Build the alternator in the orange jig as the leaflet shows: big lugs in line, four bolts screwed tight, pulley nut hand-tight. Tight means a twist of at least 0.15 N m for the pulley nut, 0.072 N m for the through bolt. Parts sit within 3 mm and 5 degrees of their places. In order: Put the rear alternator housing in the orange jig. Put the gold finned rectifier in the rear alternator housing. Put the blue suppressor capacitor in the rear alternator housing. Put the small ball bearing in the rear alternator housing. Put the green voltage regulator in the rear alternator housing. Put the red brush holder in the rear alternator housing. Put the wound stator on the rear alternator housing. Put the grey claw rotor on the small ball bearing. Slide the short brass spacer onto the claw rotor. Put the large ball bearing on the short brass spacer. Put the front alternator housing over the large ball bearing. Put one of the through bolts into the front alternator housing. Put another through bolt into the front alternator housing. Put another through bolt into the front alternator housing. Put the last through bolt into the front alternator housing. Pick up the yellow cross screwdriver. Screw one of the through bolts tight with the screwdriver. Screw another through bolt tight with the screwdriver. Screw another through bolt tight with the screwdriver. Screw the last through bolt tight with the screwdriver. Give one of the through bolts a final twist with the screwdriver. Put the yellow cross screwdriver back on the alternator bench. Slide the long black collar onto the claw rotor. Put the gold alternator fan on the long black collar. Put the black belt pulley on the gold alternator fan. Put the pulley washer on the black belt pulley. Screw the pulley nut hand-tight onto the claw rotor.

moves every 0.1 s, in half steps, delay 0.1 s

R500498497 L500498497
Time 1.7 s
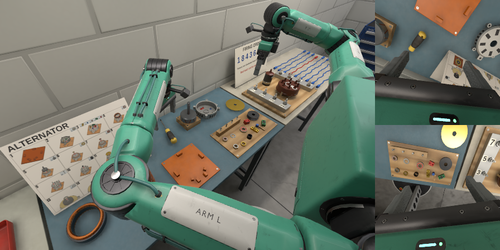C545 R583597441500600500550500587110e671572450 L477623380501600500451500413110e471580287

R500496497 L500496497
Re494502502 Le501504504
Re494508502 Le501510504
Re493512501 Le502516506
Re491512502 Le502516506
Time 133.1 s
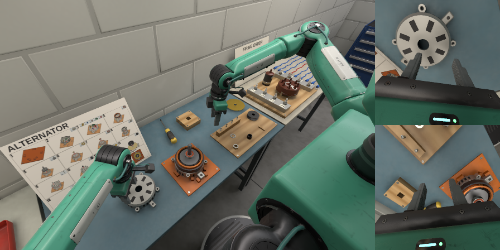C545 R532637396500600499510499401046e616559425 L448658319500600501487500401062e434592228

R564520572501538499500 L503508497499534501500
R544518549500536500500 L501502499500518500500
R524514522500528500500e520502500
R508506506501516499500
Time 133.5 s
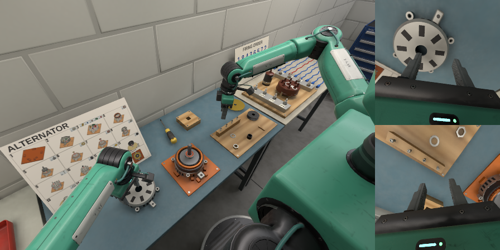C545 R543641409500600499484499401046e632563427 L449660319500600500465500406062e434593228

hold
hold
hold
L504518502
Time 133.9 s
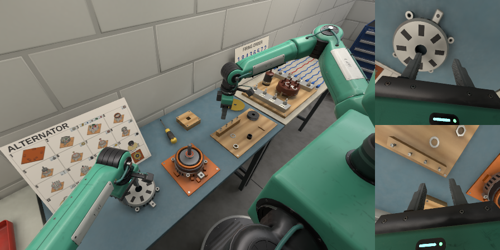C545 R543642410501600500480500402046e632562427 L448660319500600500466500406062e434593228

L504538502499498499500
L503546500
L503544500
L504534499
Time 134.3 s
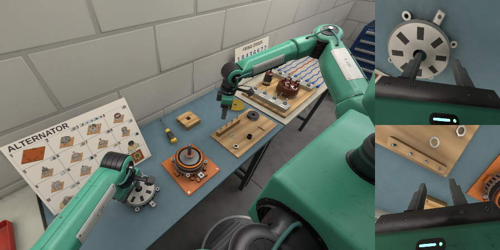C545 R543642410501600500480500402046e632562427 L449669319501600500467500406062e434595230

L501524499
L501512499e497496508
hold
hold
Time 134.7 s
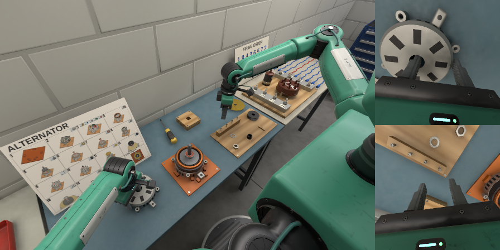C545 R543642410501600500480500402046e632562427 L448673319500600500467500406062e433596231

L504496499500500500460
L504498499500500500460
L503498500500500500460
L503498500501500501490
L503498500501500501490
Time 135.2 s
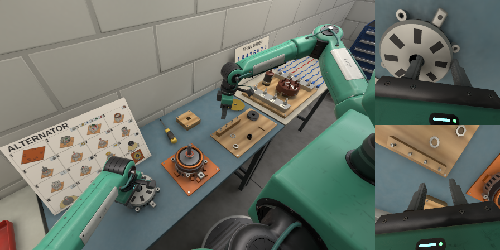C545 R543641410501600500480500402046e632562427 L449672319500600500467500406055e433595231

L503498500500500500490
hold
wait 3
L503488500500488500500
L503480500500474500500
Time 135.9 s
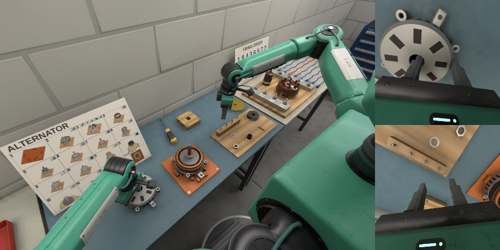C545 R543641410501600500480500402046e632562427 L449672319500600499467500405055e433595231

L506478500501454501500
L510482502501436501500
L517482503503426500500
L523484503503426500500
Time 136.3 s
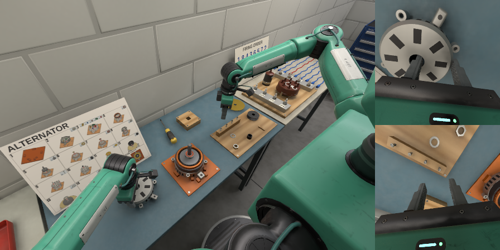C545 R543641410501600500480500402046e632562427 L450669320500600499506499400055e433595231

L527486505503426500500
L531490506503424500500e497498517
L537492506501424501500e495498521
L542492507501422501500e495502524
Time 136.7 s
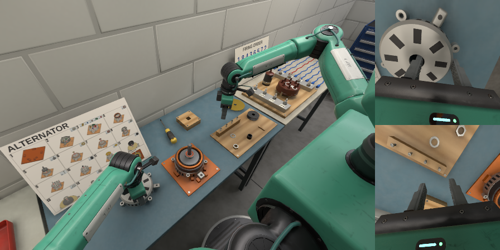C545 R543641410501600500480500402046e632562427 L455668321501600500559499419055e433595232

L545492507501422501500e495504527
L547494508503424500500e495502527
L547494508501424501500e494500531
L548496507501422501500
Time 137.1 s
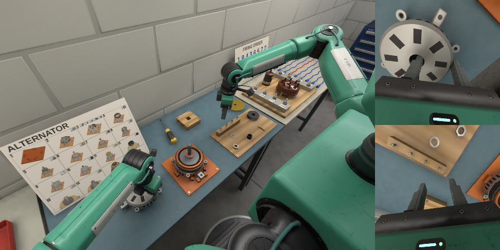C545 R543641410501600500480500402046e632562427 L464667322501600500593499464055e432596236

L548496507501422501500
L545498507501424501500
L541498508501424501500
L535498505500422500500e497506531
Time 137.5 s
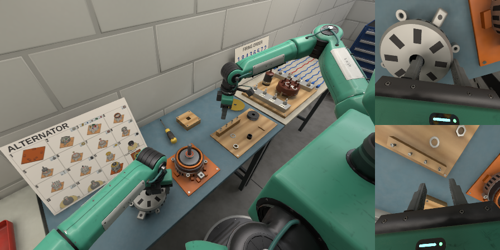C545 R543642410501600500480500402046e632562427 L475668324500600501596499528055e431598244

L528498503500424500500e498500530
L521498502499426501500
L516500502500436503500
L508500500500446503500
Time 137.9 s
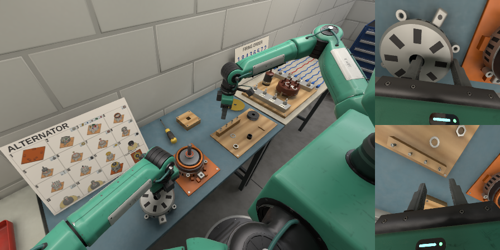C545 R543641410501600500480500402046e632562427 L479668325501600501572499570055e430598247

L504498499499460501500
L503498500497474500500
L503506500499488501500
L501514499
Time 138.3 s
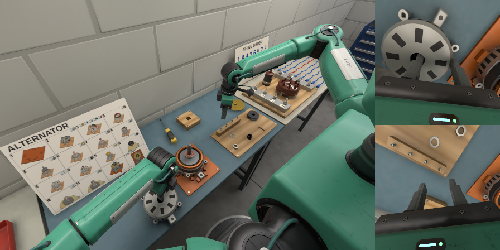C545 R543641410501600500480500402046e632562427 L480670325500600500551500586055e430600248

L501514499
L503510497
L503510497497498500500
L503512497
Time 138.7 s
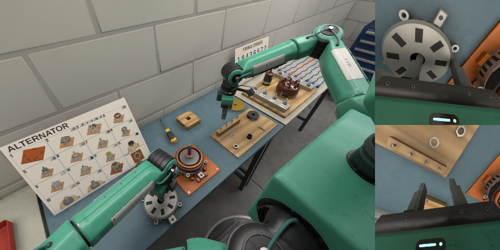C545 R543641410501600500480500402046e632562427 L480671325500600501551499586055e430601248

L503512497497500500500
hold
hold
R495502472500478500500 L503522497499500499510
R489506439499454501500 L502524496499500499507
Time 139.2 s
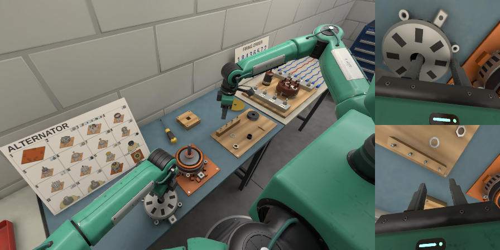C545 R543642409501600500481500402046e632562427 L480671325500600501550500586055e430601248

R481510410500436500500 L502498496
R475510393500426500500 L494450497500496500500
R475512385500420500500e421500493 L468440489500482500500e505468468
R474514389499422501497e417502488 L437454483500466500500
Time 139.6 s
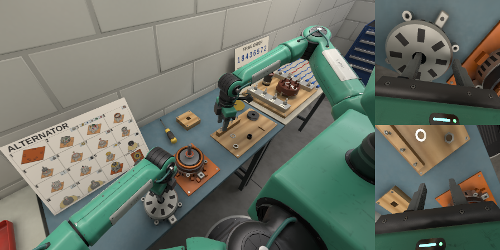C545 R538644390501600500530499405046e622563427 L478668325501600500548500588062e430600247

R470514396499420501500 L410474478500462500500
R467514402499422501500 L403492477500464500467
R467514407500422500500 L424506481499468501500
R466514413499422501500 L456512489499474501500
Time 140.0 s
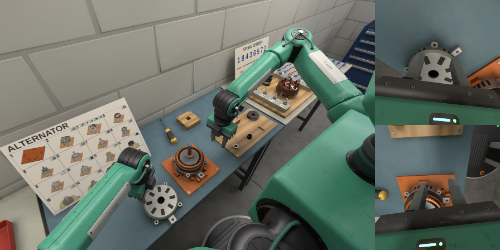C545 R531648367501600500579499438043e603565424 L459663320501600500522499597041e433596233

R465514420499422501500e417514469 L485510495499484501500
R463514421499420501496
R462514426500420503500 L503498500
R459514431500422503497
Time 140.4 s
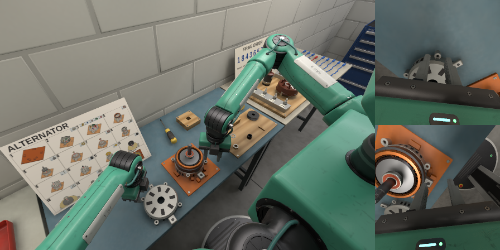C545 R522652348501600500600499501039e581569415 L456665319501600499513500599029e434597231

R457514438500422500500
R456514440500422500500
R443518432499426501500
R432522424500430503497
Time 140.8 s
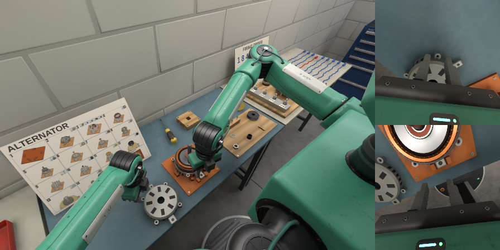C545 R513655336501600501587499549037e569574408 L455665319501600499513500599029e433597231

R427526421500428503500
R431526425499426501500
R445526439500424500500e446528438
R463522458500428503495
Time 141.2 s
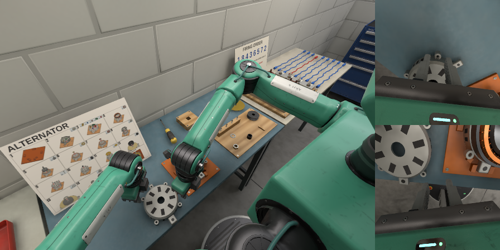C545 R497661319501600500549499587034e553582394 L455665319501600499513500599029e433597231

R482516478500444503500
R495510491500460503500
R500504500501480501500
R503500500500494500500
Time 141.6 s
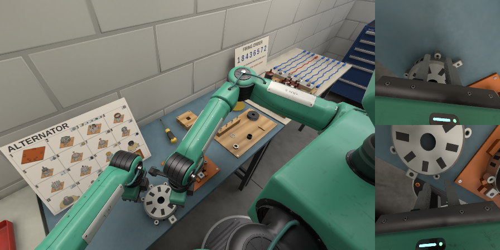C545 R493664315500600501513499599029e548585387 L456665319501600499513500599029e433596231

hold
hold
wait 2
R503514497 L504512502501500501500
R504532496 L504526502
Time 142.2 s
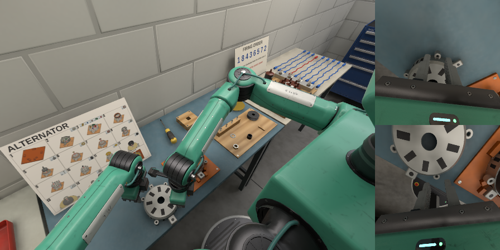C545 R493664315500600500513500599029e548585387 L455665319501600499513500599029e433596231

R506542497 L504534502
R504544499499500501500 L503536500
R503536500 L503528500
R503524500 L501518499
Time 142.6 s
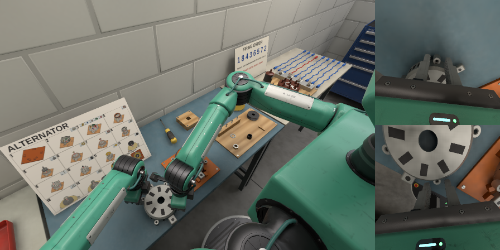C545 R494673315500600500513500599029e547590386 L456672320500600500513500599029e433599232

R504514499 L501510499
R504506499 L504506499
R501502499
L503500500
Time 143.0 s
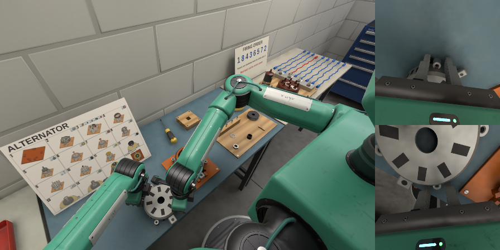C545 R494677315500600500513500599029e547592386 L456676320500600500513500599029e433600233

hold
R503498500500500500471 L501498499500500500471
hold
hold
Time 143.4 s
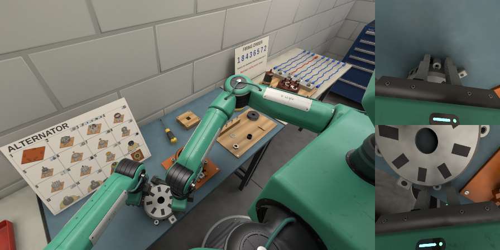C545 R494677315500600500513500599019e547592386 L456676320500600500513500599019e433600233

hold
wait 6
R503494500 L503494497
R503488500 L503490497
R503474500 L503474500
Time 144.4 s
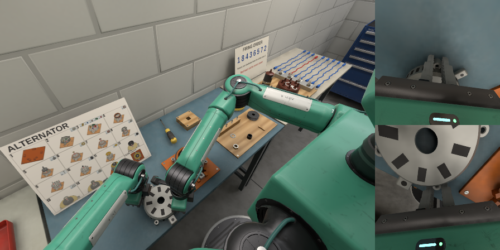C545 R494676315500600500512500599016e547592386 L456676319500600500512500599016e433600232

R503458500 L503456500
R503434500 L503434497
R503416500 L503416497
R503404500 L503402497e500470489
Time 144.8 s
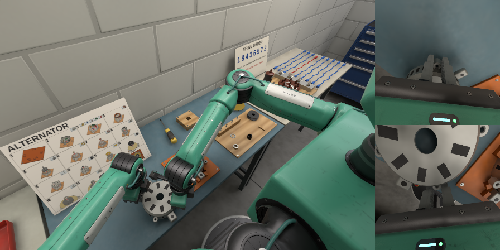C545 R494664315500600500513500599016e548585387 L456663319500600500513500599016e434597230

R503396503500498500500 L503396500501498501500
R507392510 L507396507
R514396517499498501500 L514398514500498500500
R523406533 L525408532500498500500
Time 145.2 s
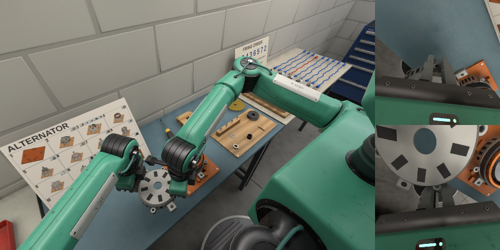C545 R494644316501600500512499599016e550577388 L456644320500600500512500599016e434592230

R534422553500498503500 L536424552
R545442570 L545444567500498500500e484470587
R552462580499498501500 L554464579500498500500
R556482585500498500500e572494567 L558482583501498501500
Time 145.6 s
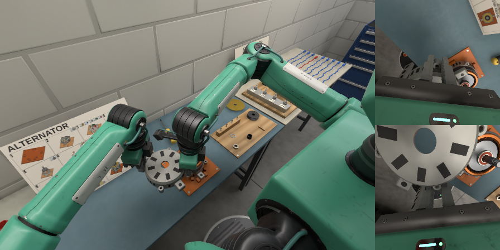C545 R502630328500600500511500599016e560568398 L464629331501600500510500599016e431586243

R558494586500498500500e575500564 L559492585
R556502585e578508561 L558500583503498500500
R556508582500498500500e579512557 L556506582
R551516573e574514548 L552514572
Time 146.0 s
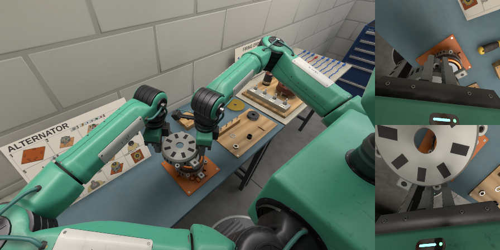C545 R513629347500600500509500600016e577568412 L475628349500600500509500600016e430582267

R541522560500498500500 L543522559500498500500
R526526539 L529526536
R514526517 L515524516
R504516504 L507514502
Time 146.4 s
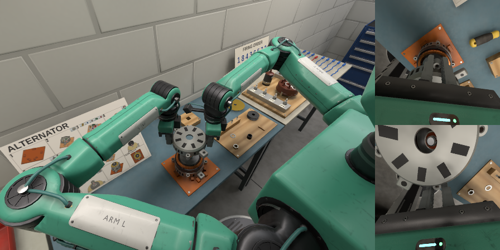C545 R521634358500600500508500600016e590572421 L483634361500600500508500600016e433584283

hold
hold
hold
R501518499 L503516500
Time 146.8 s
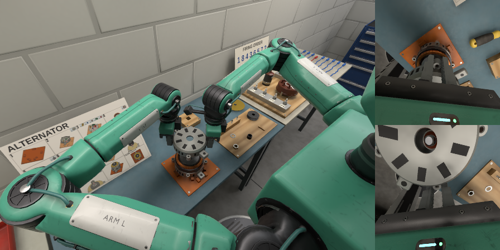C545 R521635358500600500508500600016e591572421 L483635361500600500508500600016e433584284

R501536499 L503536500
R501546499 L503546497
R501544499 L503544497
R501544499 L504542499
